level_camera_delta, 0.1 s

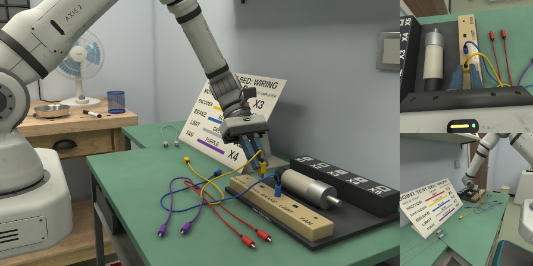R 142 276 769, 33 72 -61, -88 1 -47, 13. Base. Camera 372, 0 26 97, 100 -1 0

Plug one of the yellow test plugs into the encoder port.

R502512496498500499487 B500500500
